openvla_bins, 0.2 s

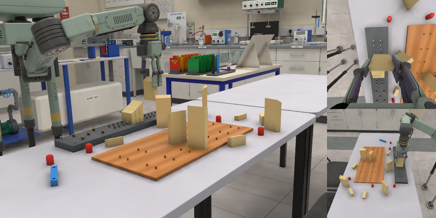R -48 -104 1255, 5 98 22, 73 11 -67, 53. Base. Camera 1081, -4 -98 -22

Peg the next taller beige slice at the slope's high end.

111 152 124 129 122 125 85 128 128 128
